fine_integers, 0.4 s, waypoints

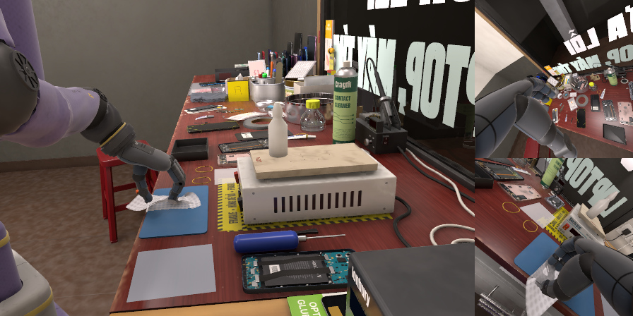R 309 -246 19, 1 2 -100, 72 -69 0, 29, tips 17 19 106, 26 64 107, 7 64 107. L 500 -28 636, 0 0 -100, -100 0 0, 83, tips 17 11 104, 26 -92 107, 7 -92 107. Camera -69 -799 315, 69 64 -34, 66 -75 -6
30933,-24615,1891,-28810,-12221,-279,2908,1708,1883,10564,2632,6351,10652,718,6352,10652,49954,-2793,63611,22199,-22193,-25,8260,1680,1079,10424,2632,-9182,10654,718,-9182,10654

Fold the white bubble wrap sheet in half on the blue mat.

30639,-24639,5153,-28746,-12184,-213,4177,1706,970,10565,2632,7090,10650,718,7090,10650,49950,-2780,63609,22203,-22193,-27,8260,1680,1079,10424,2632,-9182,10655,718,-9182,10654
